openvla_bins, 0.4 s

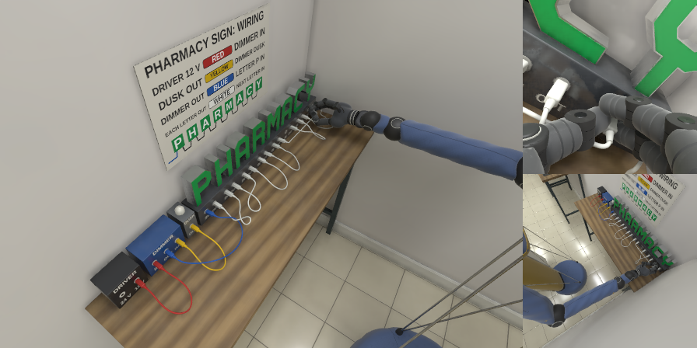R 232 -282 1291, -73 -29 62, 47 -87 14, 0, tips 0 -11 175, 15 -1 174, -15 13 179. Base. Camera 1608, 1 -69 -72

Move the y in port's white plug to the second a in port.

133 132 124 128 128 128 0 128 129 128 128 127 128 128 127 128 128 128 128
